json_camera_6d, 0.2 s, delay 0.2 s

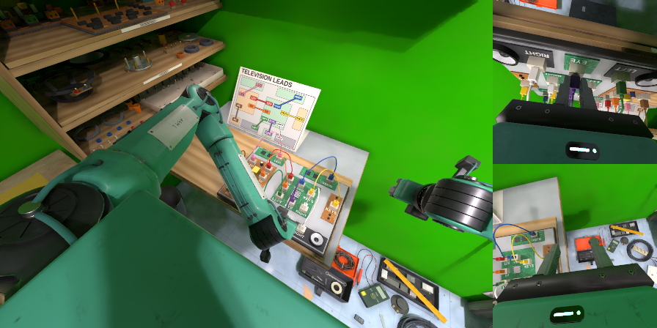R 430 86 526, 34 8 93, 84 42 -35, 55. L 123 180 670, 34 8 94, -84 -41 34, 17. Base. Head 32 50. Camera 705, 0 -64 -76
{"right": {"position": [0.430, 0.086, 0.526], "rotation": [0.419, -0.905, -0.073, 0.840, 0.417, -0.347], "gripper": 0.055}, "left": {"position": [0.123, 0.180, 0.670], "rotation": [-0.415, 0.907, 0.070, -0.844, -0.413, 0.342], "gripper": 0.017}, "base": [0.000, 0.000, 0.000], "head": [0.560, 0.868]}

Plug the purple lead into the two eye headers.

{"right": {"position": [0.431, 0.086, 0.526], "rotation": [0.419, -0.905, -0.072, 0.840, 0.417, -0.347], "gripper": 0.055}, "left": {"position": [0.123, 0.182, 0.673], "rotation": [-0.415, 0.907, 0.070, -0.844, -0.413, 0.341], "gripper": 0.000}, "base": [0.000, 0.000, 0.000], "head": [0.560, 0.867]}
